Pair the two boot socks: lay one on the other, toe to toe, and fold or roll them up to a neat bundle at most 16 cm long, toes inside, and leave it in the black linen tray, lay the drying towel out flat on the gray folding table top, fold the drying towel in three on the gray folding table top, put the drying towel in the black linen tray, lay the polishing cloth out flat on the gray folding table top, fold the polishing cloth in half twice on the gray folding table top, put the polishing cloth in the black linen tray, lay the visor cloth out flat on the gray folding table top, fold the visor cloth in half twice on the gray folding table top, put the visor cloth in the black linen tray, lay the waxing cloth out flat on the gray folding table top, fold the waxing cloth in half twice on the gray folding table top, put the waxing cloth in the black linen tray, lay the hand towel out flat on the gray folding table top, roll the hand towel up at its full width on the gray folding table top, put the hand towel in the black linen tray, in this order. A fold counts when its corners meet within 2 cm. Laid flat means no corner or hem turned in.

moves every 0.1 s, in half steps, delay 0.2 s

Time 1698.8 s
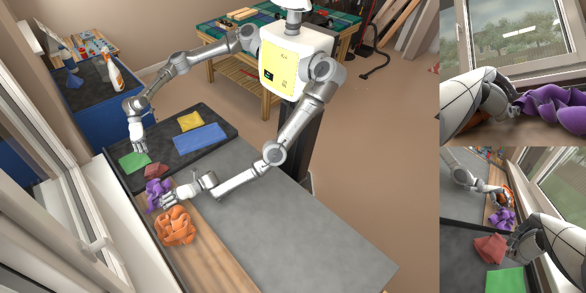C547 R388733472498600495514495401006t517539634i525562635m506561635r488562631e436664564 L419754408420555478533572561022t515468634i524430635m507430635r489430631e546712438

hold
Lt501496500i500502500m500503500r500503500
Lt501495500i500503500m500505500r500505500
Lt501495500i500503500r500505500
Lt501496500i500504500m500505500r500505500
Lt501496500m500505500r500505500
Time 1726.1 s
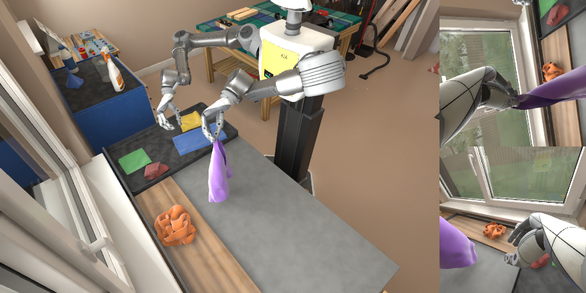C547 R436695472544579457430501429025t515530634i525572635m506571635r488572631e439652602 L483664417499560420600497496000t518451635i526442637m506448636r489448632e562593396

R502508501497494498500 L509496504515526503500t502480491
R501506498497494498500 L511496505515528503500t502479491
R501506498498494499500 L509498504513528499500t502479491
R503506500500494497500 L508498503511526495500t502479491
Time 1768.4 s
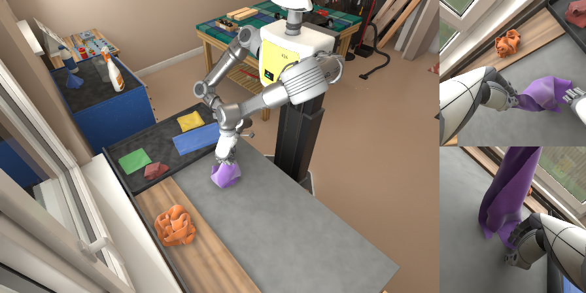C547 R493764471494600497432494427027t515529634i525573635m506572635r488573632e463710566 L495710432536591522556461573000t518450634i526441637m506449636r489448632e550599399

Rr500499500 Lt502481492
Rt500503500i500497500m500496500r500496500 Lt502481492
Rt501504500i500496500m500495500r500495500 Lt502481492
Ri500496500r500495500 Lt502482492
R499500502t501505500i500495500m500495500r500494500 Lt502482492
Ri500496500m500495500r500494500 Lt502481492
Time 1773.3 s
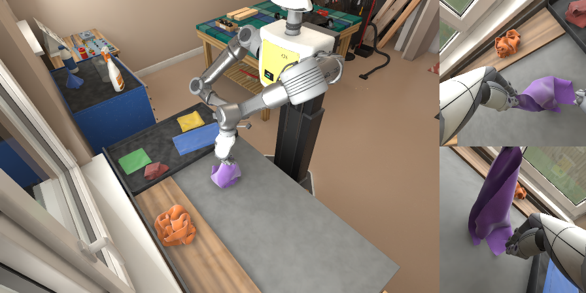C547 R490750473496600499432496427000t518546635i525556636m506555635r488555632e458705566 L495711432536591522556460573000t518450634i526441637m506449636r489448632e550599399

Rt501513495i498491497m499497499 Lt502481492
Rt501513495 Lt502481492
Rt501511496i498492497 Lt502481492
Rt501509497m500498499 Lt502481492
Rt501509497 Lt502481492
Rt501509497 Lt502481492
Rt501509497 Lt502481492
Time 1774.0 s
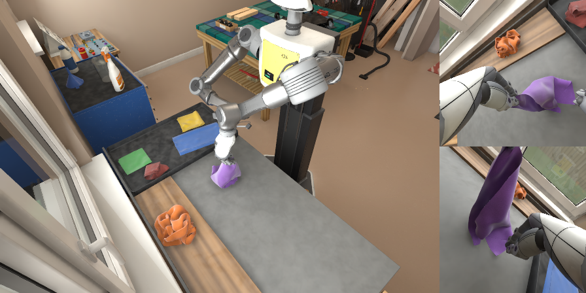C547 R490751473496600499432497427000t518547634i525556636m506554635r488555632e458705566 L495710432536591522556461573000t518450634i526441637m506449636r489448632e550599399

Rt501509497i498493498 Lt502481492
Rt501509497 Lt502482492
Rt501508497i498493497 Lt502482492
Rt500506498i499495498m500499500 Lt502481492
Rt500506498 Lt502481492
Rt501509497i498494498m500498499 Lt502481492
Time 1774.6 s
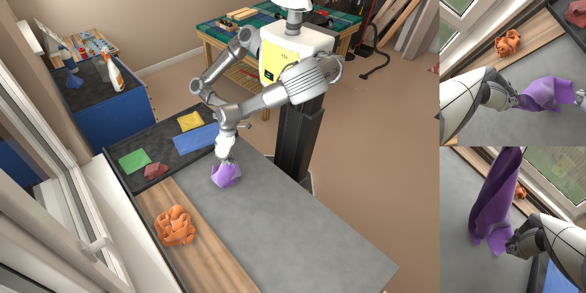C547 R490751473496600499432497427000t518547634i525556636m506554635r488555632e458705566 L495710432536591522556461573000t518450634i526441637m506449636r489448632e550599399

Rt501508498i498494498m500499499 Lt502481492
Rt501507498 Lt502481492
Rt501506498i499494498 Lt502481492
Rt500504498i499495498 Lt502481492
Rt500505498 Lt502481492
Rt501508497i499494497m500498499 Lt502481492
Rt501513496i498492497m500497499 Lt502481492
Rt501513495 Lt502481492
Rt501512496 Lt502481492
Rt500506498i498494498m500499499 Lt502481492
Rt500506498 Lt502481492
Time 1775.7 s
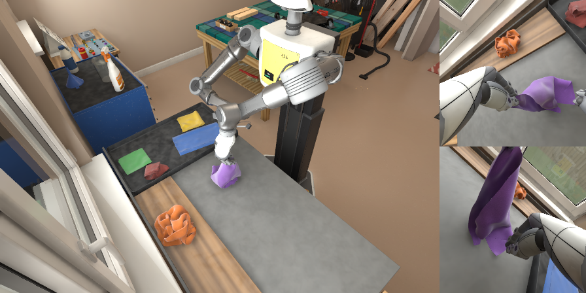C547 R490751473496600499432497427000t518547634i525557636m506554635r488555632e458705566 L495710432536591522556461573000t518450634i526441637m506449636r489448632e550599399

Rt500506498 Lt502481492
Rt501508497i499493497m500498499 Lt502482492
Rt501508497 Lt502482492
Rt501509497i499493497 Lt502481492
Rt501511496i498492497m500497499 Lt502481492
Rt501512496i498491497 Lt502481492
Rt501511496 Lt502481492
Rt501508497i498493497m500498499 Lt502481492
Rt500505498i498495498m500499499 Lt502481492
Rt500506498i498495498 Lt502481492
Rt501510497i498493498m500498499 Lt502481492
Rt501511496i498492497 Lt502481492
Rt501509497i498493497 Lt502481492
Rt500505498i498494498m500499499 Lt502481492
Rt500506498i498494498m500498499 Lt502481492
Rt501508497i498493497 Lt502481492
Rt501508497i498493497 Lt502481492
Rt501508497 Lt502482492
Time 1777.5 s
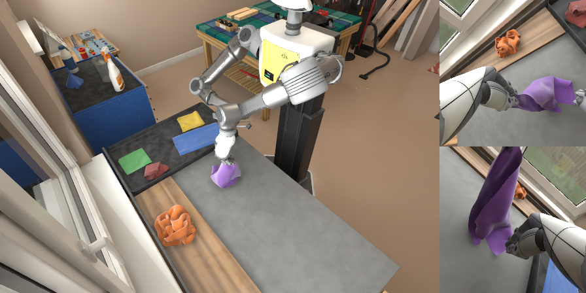C547 R490751473496600499432497427000t518548634i525557636m507554635r488555632e458705566 L495710432536591522556461573000t518450634i526441637m506449636r489448632e550599399

Rt501510496i498492497m499497499 Lt502482492
Rt501511496i498491497 Lt502481492
Rt501511496 Lt502481492
Rt501511496 Lt502481492
Rt501509497i498492497m500498499 Lt502481492
Rt501508497i498493497 Lt502481492
Rt501508497 Lt502481492
Rt501508497 Lt502481492
Rt501511496i498492497 Lt502481492
Rt501512496i498491497 Lt502481492
Rt501512496 Lt502481492
Rt501509497i498492497 Lt502481492
Rt500506498i498494498m500499499 Lt502481492
Rt500505498 Lt502481492
Rt500506498 Lt502481492
Rt501507497i498493497 Lt502482492
Rt501509497i498493497 Lt502482492
Rt501509496i498493497m500498499 Lt502481492
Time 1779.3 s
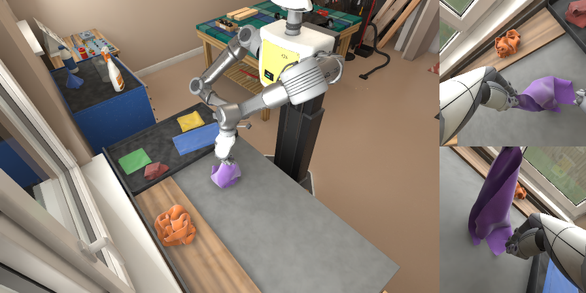C547 R490751473496600499432497427000t518547634i525556636m506554635r488555632e458705566 L495710432536591522556461573000t518450634i526441637m506449636r489448632e550599399

Rt501513495i498491496m500497498 Lt502481492
Rt501513495i498490496 Lt502481492
Rt502517493i497488495m500496498 Lt502481492
Rt502517493 Lt502481492
Rt501516494 Lt502481492
Rt501515494i497488496 Lt502481492
Rt501513495i497489496m500497499 Lt502481492
Rt501509496i498491496m500498499 Lt502481492
Rt500507498i498492497m500499500 Lt502481492
Rt501509497i498492497m500498499 Lt502481492
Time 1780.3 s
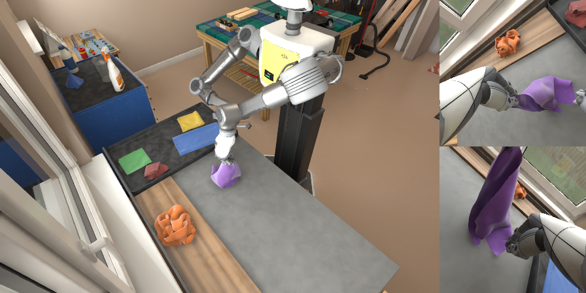C547 R490751473496600499432497427000t518548634i525557636m506553635r488555632e458705566 L495710432536591522556461573000t518450634i526441637m506449636r489448632e550599399

Rt501513495i498490496 Lt502481492
Rt501507497i498493497m500499499 Lt502481492
Rt501508497i498492497 Lt502481492
Rt501510496i498491497m500498499 Lt502482492
Rt501514495i498489496m500496499 Lt502482492
Rt501513495m500497499 Lt502481492
Rt501510497i497492497m500498499 Lt502481492
Rt500505498i498494498m500499499 Lt502481492
R500500500t500505498i498495498m500500499 Lt502481492
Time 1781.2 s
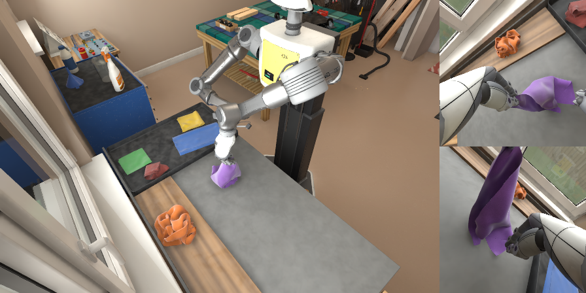C547 R490751473496600499432497427000t518548634i526557636m506553635r488555632e458705566 L495710432536591522556461573000t518450634i526441637m506449636r489448632e550599399

R499504494501498498500t499499499i499499499m500504500r500505500 Lt502481492
R499510487501496498500t498490500i500507499m500509500r500508499 Lt502481492
R498518482501494498500t498487500i501511500m500513501r500511500 Lt502481492
R497524480502492497500t498488501e493492485 Lt502481492
R498526482502490497500i499505500r500505500 Lt502481492
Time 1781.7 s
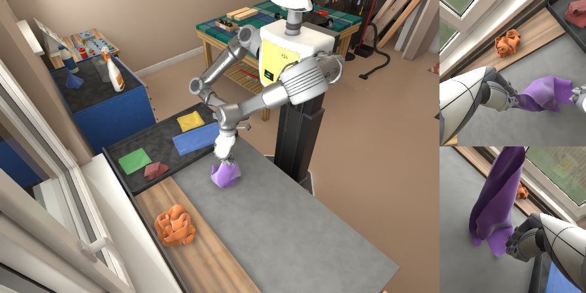C547 R490752471497600500433498426000t517543634i525560635m506559634r488561631e458705565 L495710432536591522556461573000t518450634i526441637m506449636r489448632e550599399

R498528486501492498500 Lt502481492
R499530492500496500500 Lt502481492
R501528496500498500500 Lt502481492
R501522498 Lt502481492
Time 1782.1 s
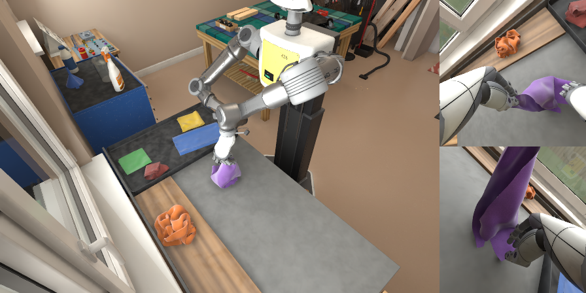C547 R489759468498600502437500422017t516534635i525567635m506567635r488568631e457704563 L495711432536591522556461573000t518450634i526441637m506449636r489448632e550599399

R500516500 Lt502481492
Lt502481492
Lt502481492
Lt502481492
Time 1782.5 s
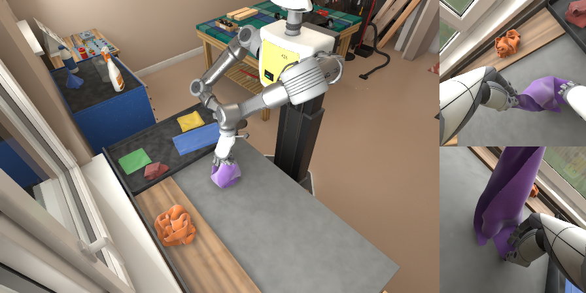C547 R489763467498600502438500422017t516534635i525567635m506567635r488568631e459706563 L495710432536591522556461573000t518450634i526441637m506449636r489448632e550599399

Lt502482492
Lt502482492
Lt502481492
R502500501 Lt502481492
R502502501 Lt502481492
R502504501 Lt502481492
R502504501 Lt502481492
R502504501 Lt502481492
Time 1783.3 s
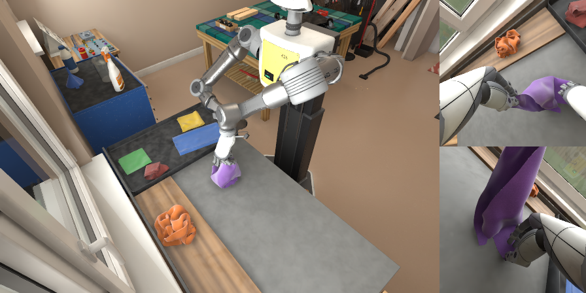C547 R489763467498600502438500422017t516534635i525567635m506567635r488568631e459706564 L495711432536591522556461573000t518450634i526441637m506449636r489448632e550599399

R502504501 Lt502481492
R502506501 Lt502481492
Lt502481492
Lt502481492
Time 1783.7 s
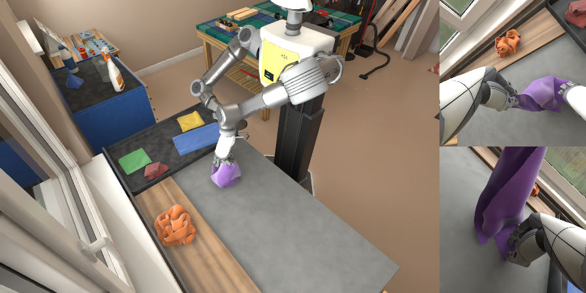C547 R489764467498600502438500422017t516534635i525567635m506567635r488568631e460706564 L495710432536591522556461573000t518450634i526441637m506449636r489448632e550599399

Rt500501500 Lt502481492
Lt502481492
Lt502481492
Rt500501499 Lt502481492
R502504501500500500500 Lt502481492
R502504501501500498500 Lt502482492
R502504501502500497500 Lt502482492
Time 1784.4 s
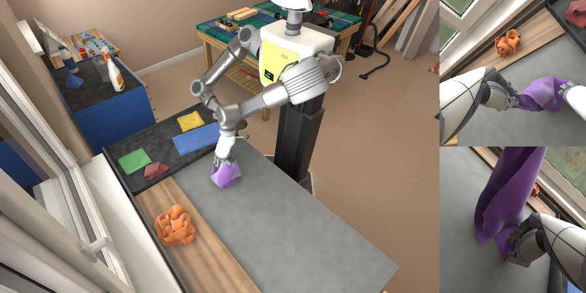C547 R489765467498600502438501422017t516534634i525567635m506567635r488568631e460706564 L495710432536591522556461573000t518450634i526441637m506449636r489448632e550599399

Rt500499500 Lt502481492
Rt500503500i500499500m500499500r500496500 Lt502481492
Rt500507498i500496499m500498499r500494500 Lt502481492
Rt501511497i500494498m500497499r500495500 Lt502481492
